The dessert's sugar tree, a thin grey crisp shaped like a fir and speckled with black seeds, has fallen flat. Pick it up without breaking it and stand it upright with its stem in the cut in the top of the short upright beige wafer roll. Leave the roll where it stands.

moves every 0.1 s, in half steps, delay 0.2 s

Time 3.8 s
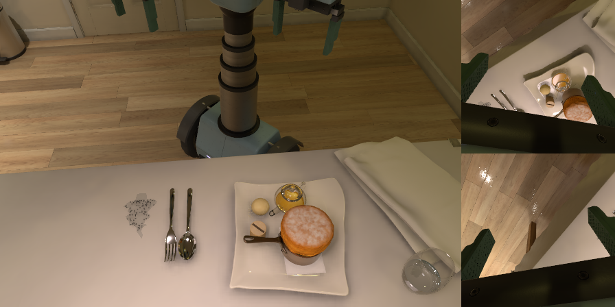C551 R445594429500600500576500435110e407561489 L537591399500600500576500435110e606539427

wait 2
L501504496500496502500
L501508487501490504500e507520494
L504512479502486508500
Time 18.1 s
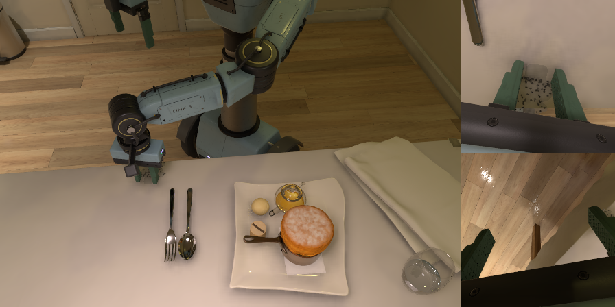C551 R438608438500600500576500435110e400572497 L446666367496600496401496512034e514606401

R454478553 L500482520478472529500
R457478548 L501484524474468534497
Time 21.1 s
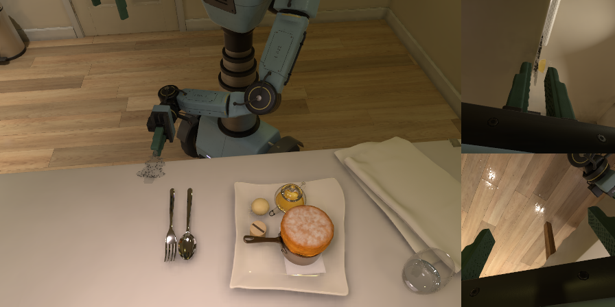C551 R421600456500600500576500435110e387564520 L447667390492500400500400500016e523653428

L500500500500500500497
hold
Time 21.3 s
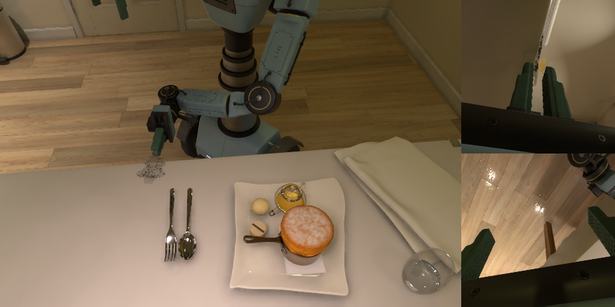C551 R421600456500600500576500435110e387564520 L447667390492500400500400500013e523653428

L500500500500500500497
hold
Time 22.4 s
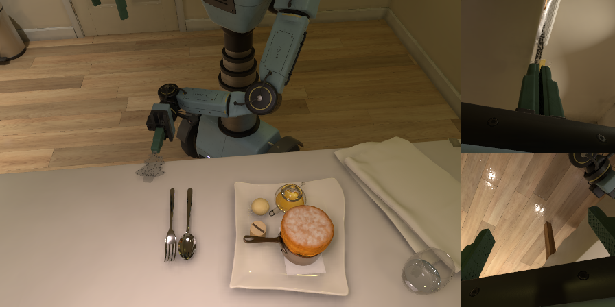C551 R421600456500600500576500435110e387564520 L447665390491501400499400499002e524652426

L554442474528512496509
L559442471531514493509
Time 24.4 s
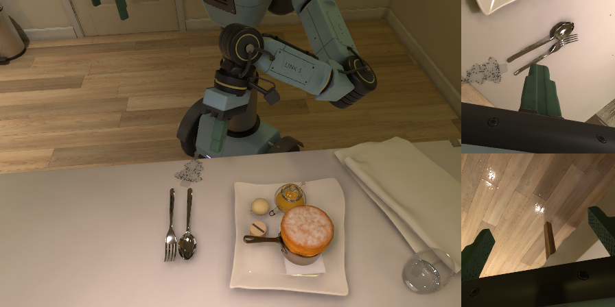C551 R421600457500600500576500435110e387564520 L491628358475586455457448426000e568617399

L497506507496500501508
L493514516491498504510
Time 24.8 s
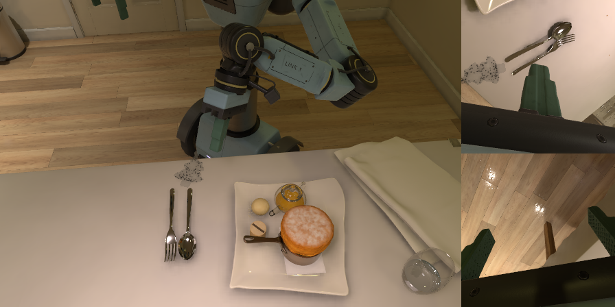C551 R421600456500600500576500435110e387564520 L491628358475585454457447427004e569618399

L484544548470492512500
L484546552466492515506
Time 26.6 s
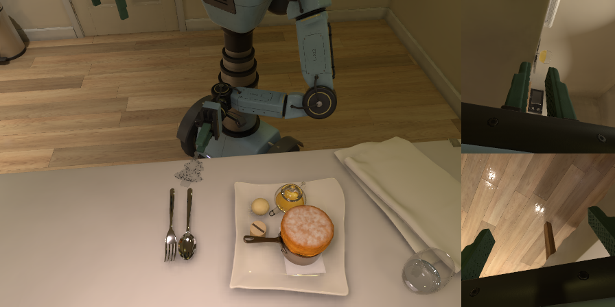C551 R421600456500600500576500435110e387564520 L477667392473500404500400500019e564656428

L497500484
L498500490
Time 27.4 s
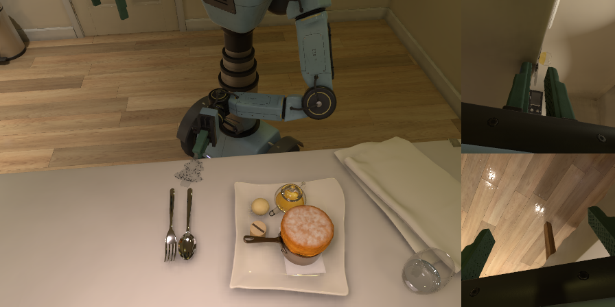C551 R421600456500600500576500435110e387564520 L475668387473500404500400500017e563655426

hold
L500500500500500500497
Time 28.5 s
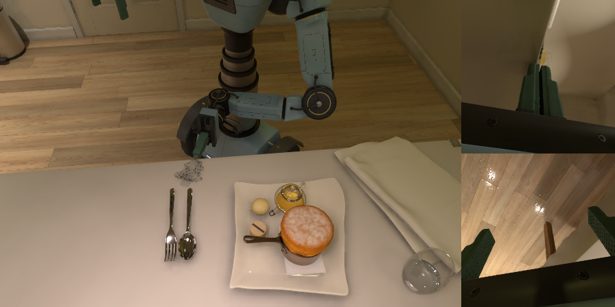C551 R421600456500600500576500435110e387564520 L475668387473500404500400500001e563655426

L505478493504502499500
L505468485509502496500e513478477
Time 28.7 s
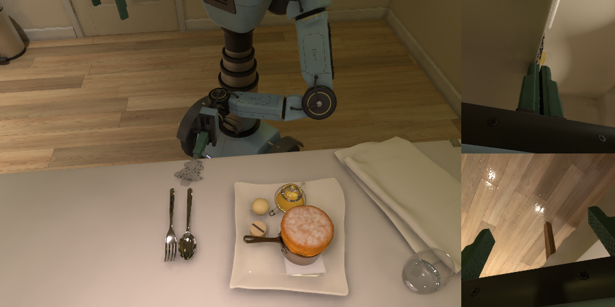C551 R421600456500600500576500435110e387564520 L475667387473500404500400500001e563655426

L508456472515504495500
L513448463523506493500
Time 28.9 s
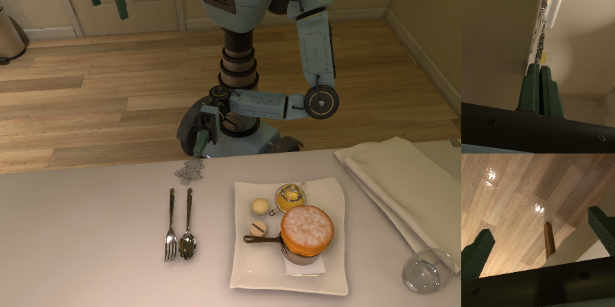C551 R421600456500600500576500435110e387564520 L476664386472503404499400497002e564654425

L519446455529510490500
L522444448532510489500
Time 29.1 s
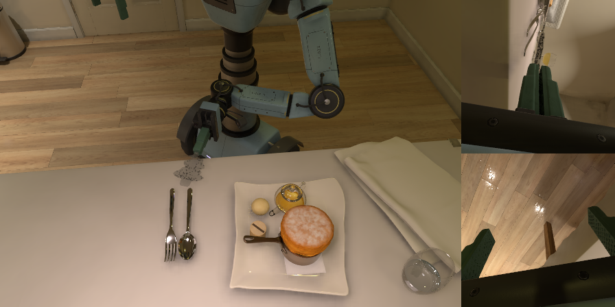C551 R421600456500600500576500435110e387564520 L477659382470510405497401490002e566651422

L522446448532510489500
L520448451532510487500
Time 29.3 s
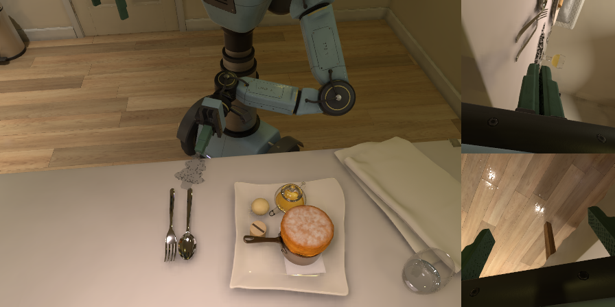C551 R421600456500600500576500435110e387564520 L479653377467522408492403479002e570645417

L521452455534512485500
L523456456534512485500
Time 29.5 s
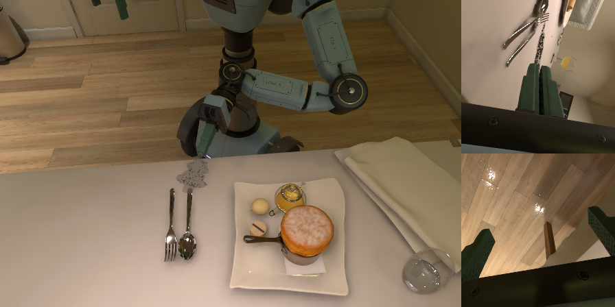C551 R421600456500600500576500435110e387564520 L482647372465535413487406468002e574638412

L526458458534510485500
L526460458534510485500
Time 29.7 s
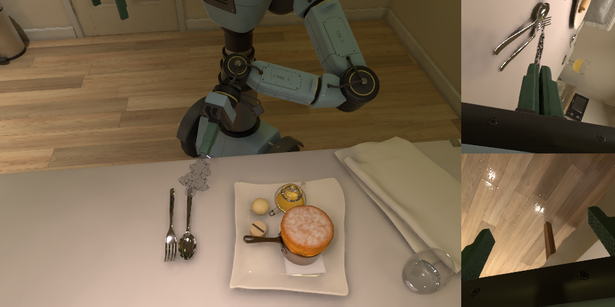C551 R421600456500600500576500435110e387564520 L484641367464547420479412457002e577630408

L524462460532510485500
L525466462531510483500
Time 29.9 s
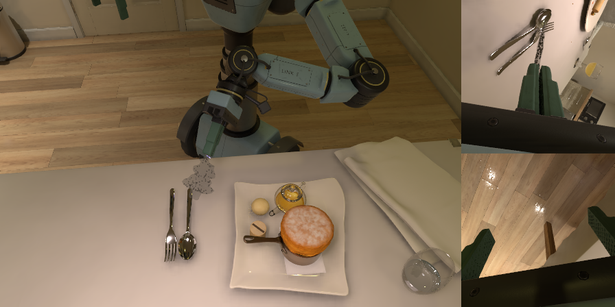C551 R421600456500600500576500435110e387564520 L487637362464559428473419448002e579623405

L525472464531510483500
L526476466531510481500
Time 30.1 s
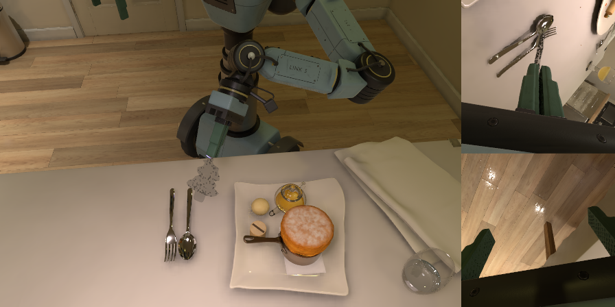C551 R421600456500600500576500435110e387564520 L490633357466569436466428440002e580618403

L526480468531510481500
L524482470531510481500
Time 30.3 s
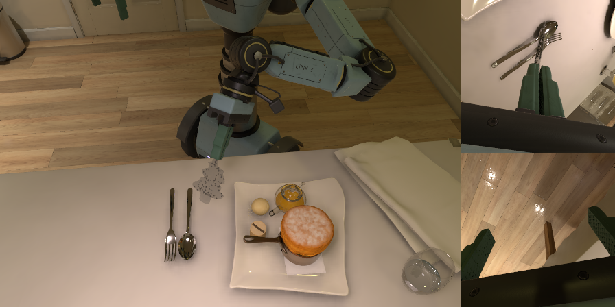C551 R421600456500600500576500435110e387564520 L492630353468578447459438433002e578614401

L525486474528510480500
L526488478528510478500
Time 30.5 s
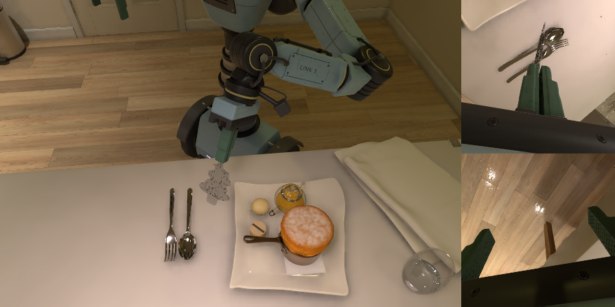C551 R421600456500600500576500435110e387564520 L495628350472586458452450428002e575611399

L527492474528510478500
L526496468526508480500
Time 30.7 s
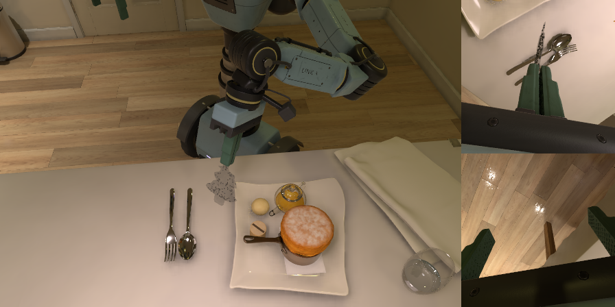C551 R421600456500600500576500435110e387564520 L498626347478592469445462425002e571609397

L527504462525508481500e454460485
L529506455523506481500
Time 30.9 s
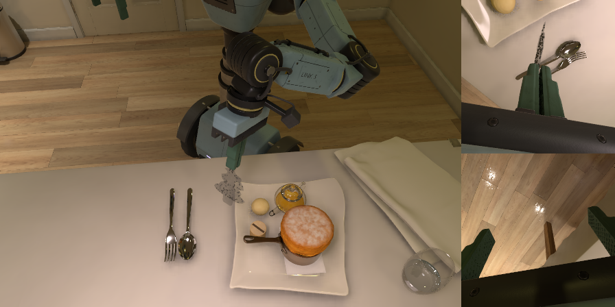C551 R421600456500600500576500435110e387564520 L501625344485597480440475424002e565606395

L529508453517504484500
L526514458512502487500
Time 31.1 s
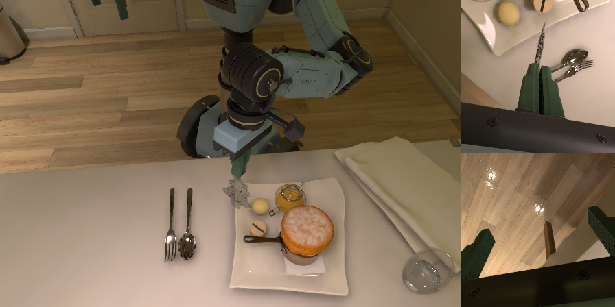C551 R421600456500600500576500435110e387564520 L504626340491599490436487424002e560602393

L522514467506502491500
L515512476503500495500
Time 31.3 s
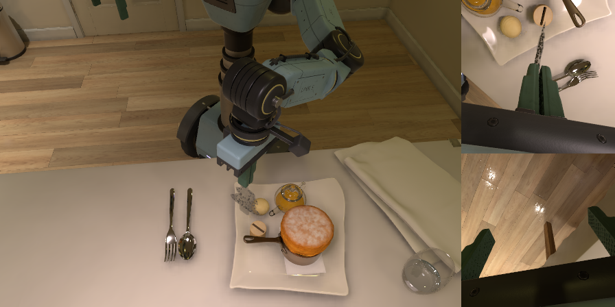C551 R421600456500600500576500435110e387564520 L507627335496600497434495425002e554598392

L509510486502500498500
L504506491
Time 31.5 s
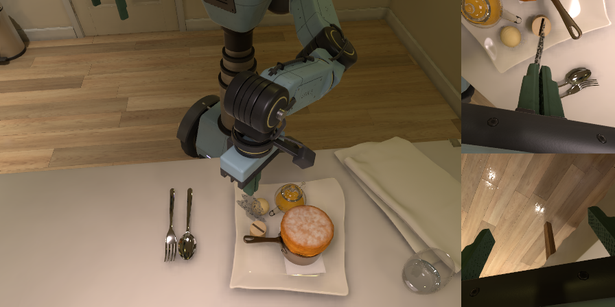C551 R421600456500600500576500435110e387564520 L509628332499600499434499425002e549596392

L503502495
hold
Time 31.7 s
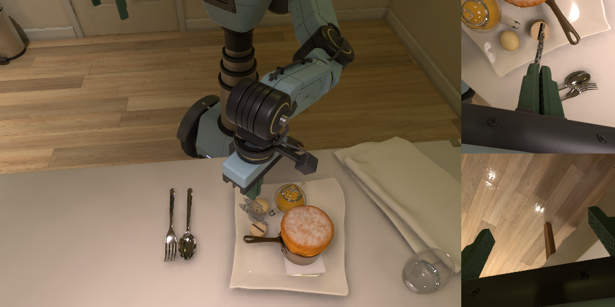C551 R421600456500600500576500435110e387564520 L510629330500600500434500425002e548595392

hold
L502502500
L502504500502500500500
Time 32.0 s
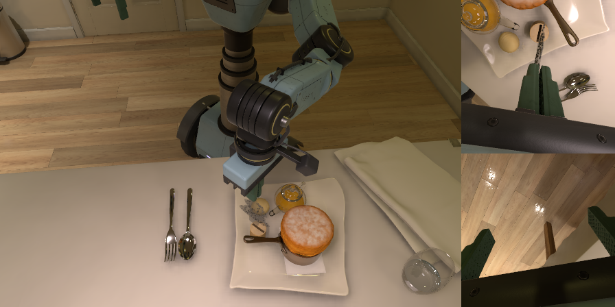C551 R421600456500600500576500435110e387564520 L510629330500600500434500425002e548595392

L505506497
L507508494502500500500
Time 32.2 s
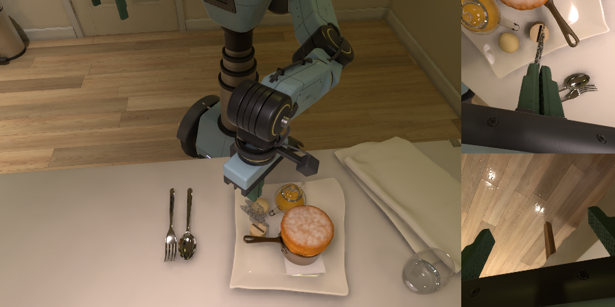C551 R421600456500600500576500435110e387564520 L511629330500600500434500425002e548595392

L509508492
L507508492
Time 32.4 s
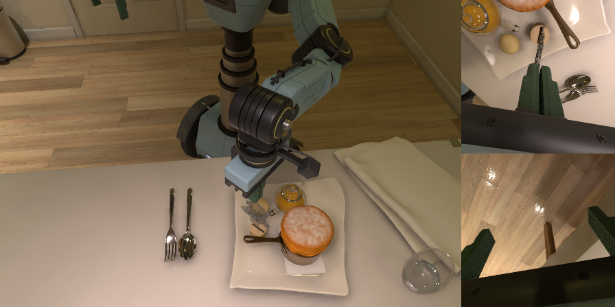C551 R421600456500600500576500435110e387564520 L511630330500600501434501425002e547595392

L504506497
L502504500
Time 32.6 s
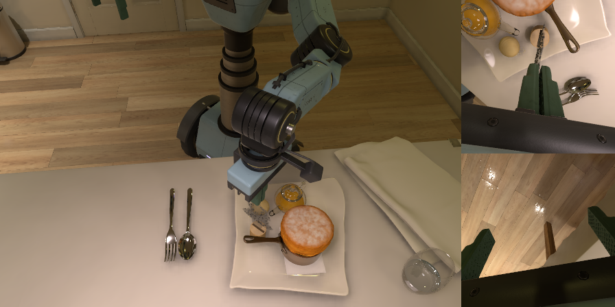C551 R421600456500600500576500435110e387564520 L512631329500600501434501425002e547594392

hold
hold
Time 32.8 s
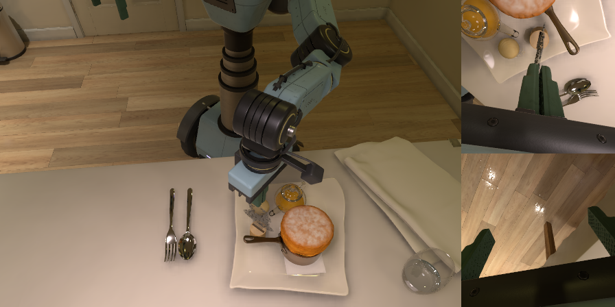C551 R421600456500600500576500435110e387564520 L512632329500600501434501425002e547595392

hold
L500502500502500500509
hold
L498504500
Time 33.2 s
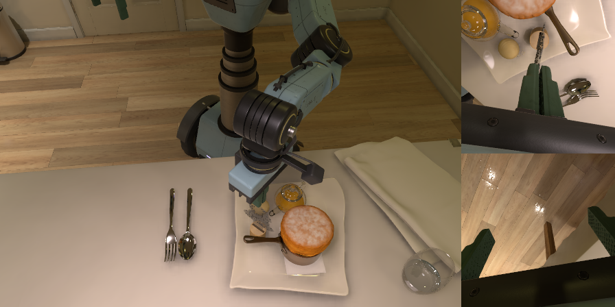C551 R421600456500600500576500435110e387564520 L513632328500600501434501425002e547595392

L500506500
L500508500
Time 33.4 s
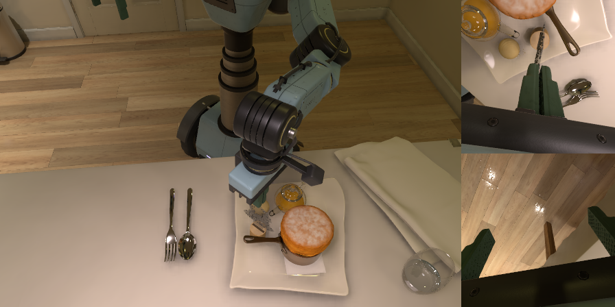C551 R421600456500600500576500435110e387564520 L513632328500600502434502425002e546594392

L500508500
L500510500
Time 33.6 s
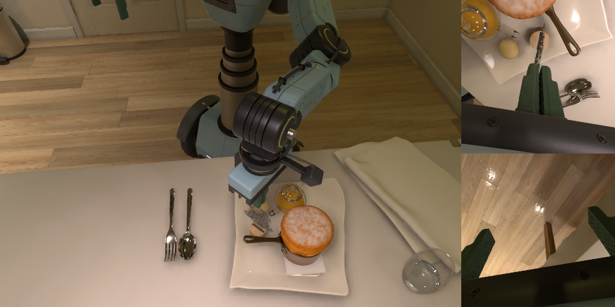C551 R421600456500600500576500435110e387564520 L512633329500600502434502425002e546595392

L500510498
L500510498
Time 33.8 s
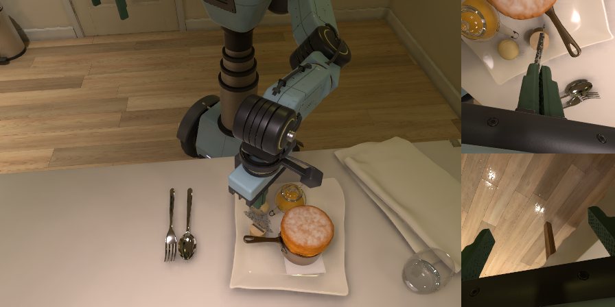C551 R421600456500600500576500435110e387564520 L512634329500600502434502425002e546595392

L498510500
L500508502
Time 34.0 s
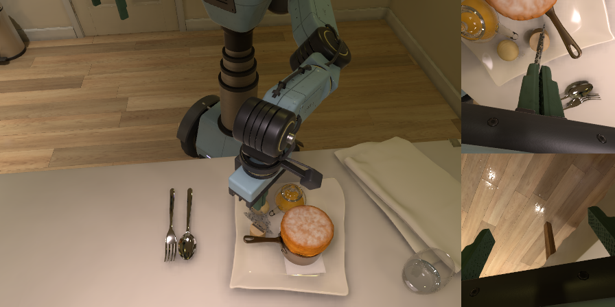C551 R421600456500600500576500435110e387564520 L512635328500600502434502425002e546596392

L500506500
L500504500
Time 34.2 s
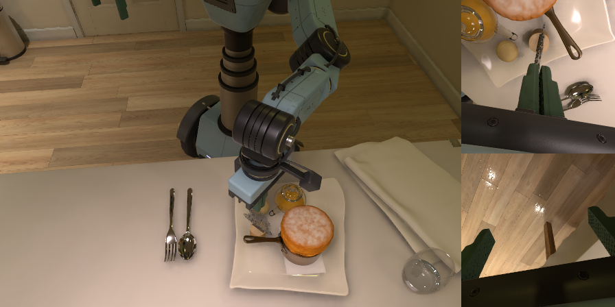C551 R421600456500600500576500435110e387564520 L512636328500600502434502425002e546596392

hold
hold
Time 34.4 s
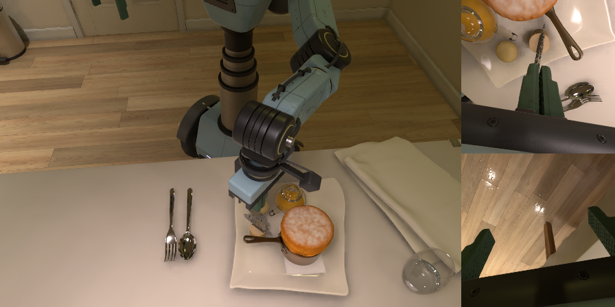C551 R421600456500600500576500435110e387564520 L512636328500600502434502425002e547597392

L502502500500500500524
hold
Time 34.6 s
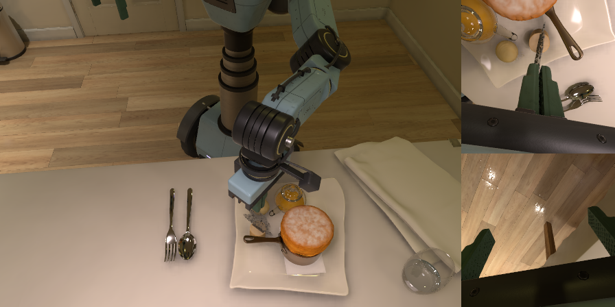C551 R421600456500600500576500435110e387564520 L512636329500600502434502425002e547597392

L500502500
hold
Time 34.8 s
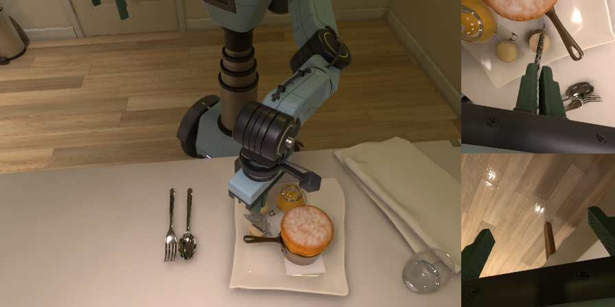C551 R421600456500600500576500435110e387564520 L512637329500600502434502425012e547597392

L500498500500500500505
L500496498
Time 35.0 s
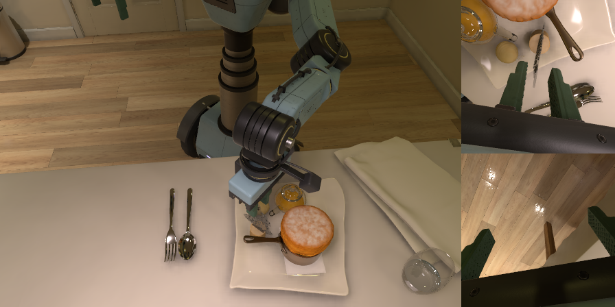C551 R421600456500600500576500435110e387564520 L512637329500600502434502425026e547597392

L500490498
L500480500
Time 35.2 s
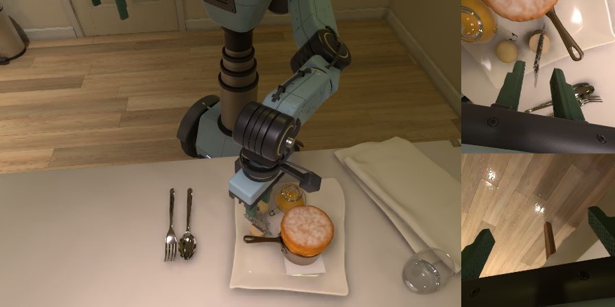C551 R421600456500600500576500435110e387564520 L513637328500600502434502425031e547597392

L499470504500500500505
L500464510
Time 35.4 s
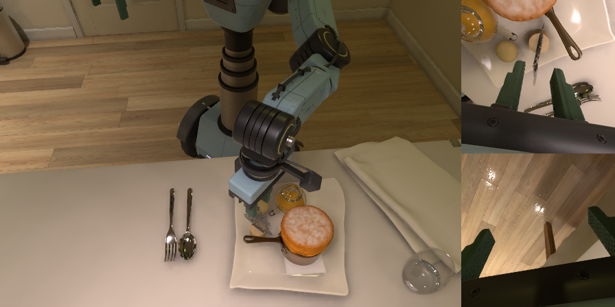C551 R421600456500600500576500435110e387564520 L512635328500600502434502425031e546596392

L500458520500500500505
L501458535e537496500
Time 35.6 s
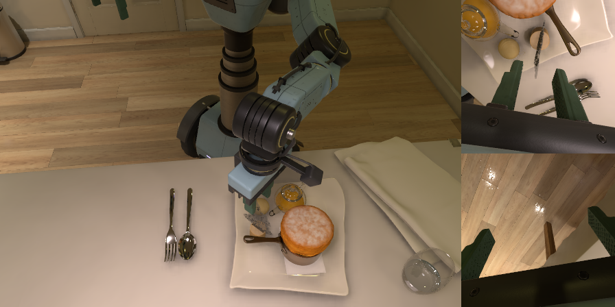C551 R421600456500600500576500435110e387564520 L512632329500600502434502425036e546595392

L502462547500500500503e551494501
L505468554e558490504
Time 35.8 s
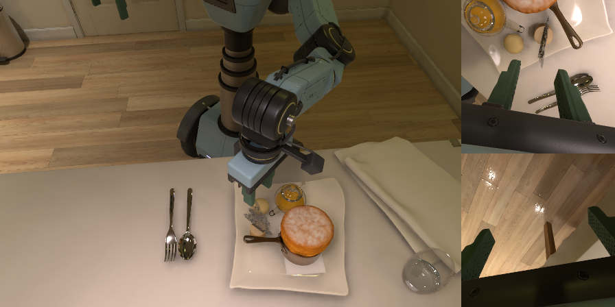C551 R421600456500600500576500435110e387564520 L512627332500600501434501425041e548594392

L505472554e554486505
L504484540
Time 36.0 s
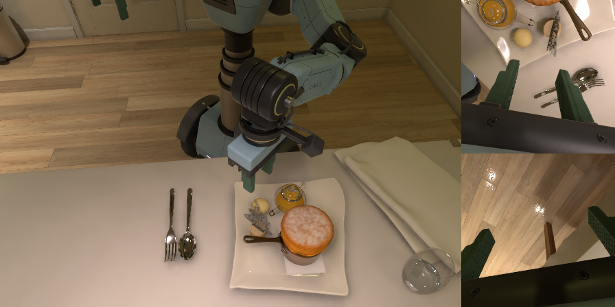C551 R421600456500600500576500435110e387565520 L513623337501600501434501425044e554594392

L501492524e523492503
L499496513
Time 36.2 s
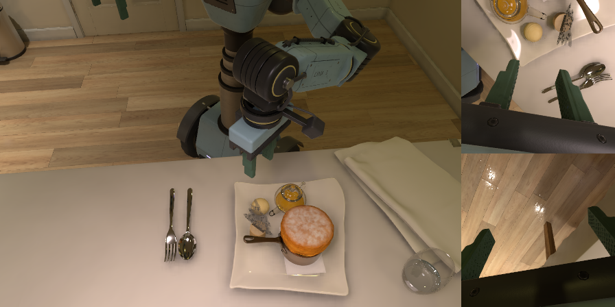C551 R421601456500600500576500435110e387564520 L513620343501600501434501425044e560592392

L501498504500500500504
hold
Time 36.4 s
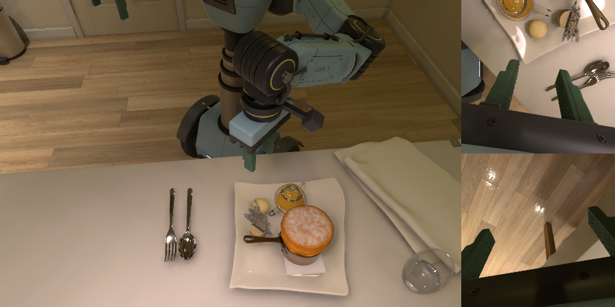C551 R421600456500600500576500435110e387565520 L513620345500600501434501425044e562592393

hold
L500500500502500500497
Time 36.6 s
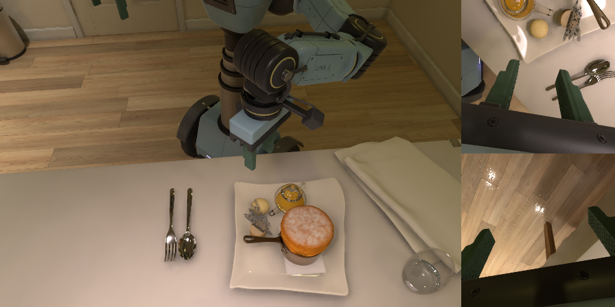C551 R421600456500600500576500435110e387565520 L513619345501600501434501425048e563591393

hold
hold
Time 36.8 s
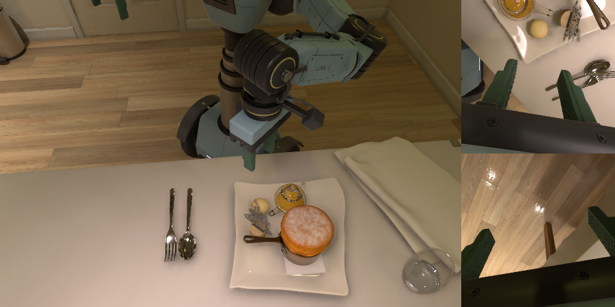C551 R421600456500600500576500435110e387565520 L513619345501600501434501425048e563591393

hold
hold
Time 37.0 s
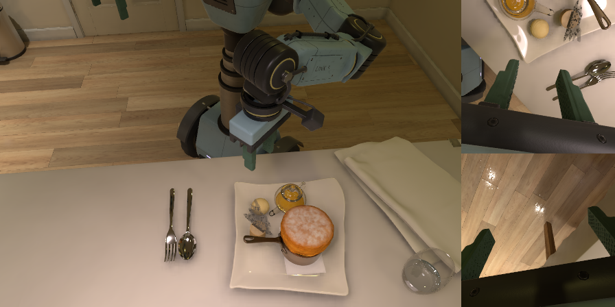C551 R421600456500600500576500435110e387565520 L513619345501600502434502425045e563591393

hold
hold
